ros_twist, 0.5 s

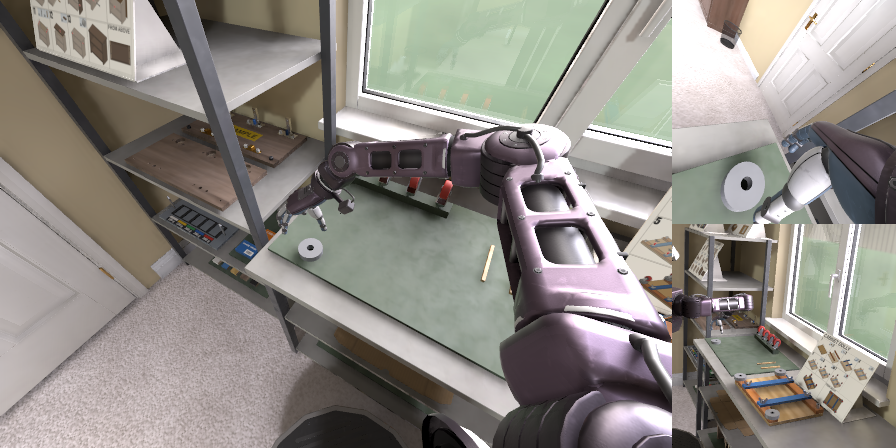R 531 -54 87, 0 0 -100, 23 97 0, 76, tips 12 -5 105, 20 84 106, 5 84 105, -8 34 55, -18 33 50. Base. Head -15 49. Camera 127 -22 559, 63 -17 -75, -26 -97 0

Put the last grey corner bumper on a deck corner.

twist: {linear: {x: -0.023, y: -0.010, z: -0.095}, angular: {x: 0.00, y: 0.00, z: 0.00}}
gripper: {position: 0.076}
thumb: {thumb_x: 0.000, thumb_y: 0.000, thumb_z: 0.000}
index: {index_x: 0.000, index_y: 0.000, index_z: 0.000}
middle: {middle_x: 0.000, middle_y: 0.000, middle_z: 0.000}
ring: {ring_x: 0.000, ring_y: 0.000, ring_z: 0.000}
little: {little_x: 0.000, little_y: 0.000, little_z: 0.000}
cmd_vel: {linear: {x: 0.000, y: 0.000}, angular: {z: 0.000}}
head: {pan: 0.00, tilt: 0.00}
